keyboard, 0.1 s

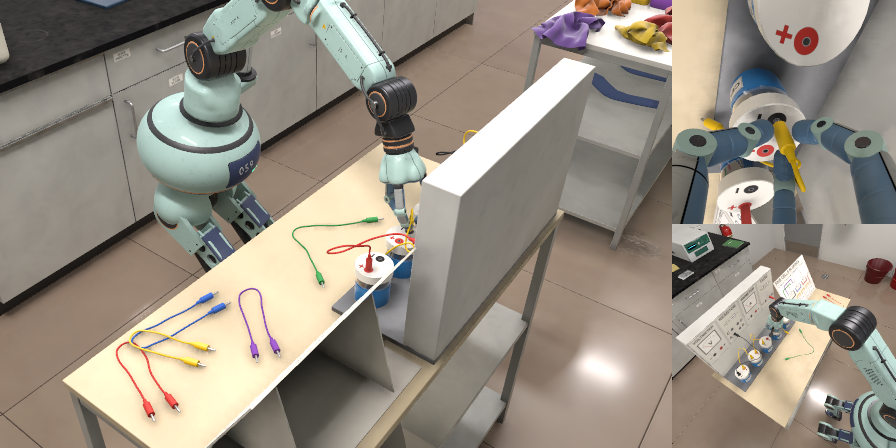R 170 855 1124, 20 94 -28, 62 -34 -71, 18, tips 0 -18 145, 14 8 146, -14 8 145. Base. Camera 984, 1 61 79, 100 -2 0

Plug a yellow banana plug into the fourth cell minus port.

> f1 x16 thumb 0 5 -4 index -8 -4 -6 middle 7 -4 -5
